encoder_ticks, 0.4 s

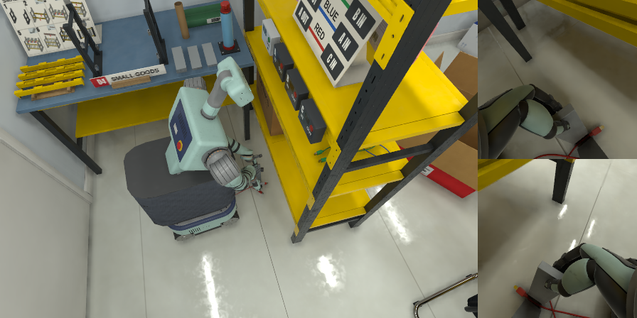R joints 45 -2 -56 33 150 59 -9, 418 -45 164, 42 39 -82, -12 -87 -48, 9, tips 13 28 105, 18 49 105, 4 51 105. L joints 35 -1 -20 46 142 48 -57, 442 91 166, 21 -50 -84, -18 -86 47, 9, tips 13 -28 104, 18 -49 105, 3 -50 105. Torso joints 6. Base. Camera 107 -757 1829, 12 49 -86, 95 -32 -5
2565,2025,1411,2422,3760,2714,1950,9,13,28,105,18,49,105,4,51,105,2443,2033,1821,2568,3660,2595,1403,9,13,-28,104,18,-49,105,3,-50,105,6,0,0,2048

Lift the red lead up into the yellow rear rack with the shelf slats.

2568,2021,1414,2410,3763,2704,1953,0,15,48,97,16,38,100,4,43,101,2450,2030,1823,2554,3665,2589,1404,0,14,-47,97,17,-38,101,3,-42,102,6,0,0,2048
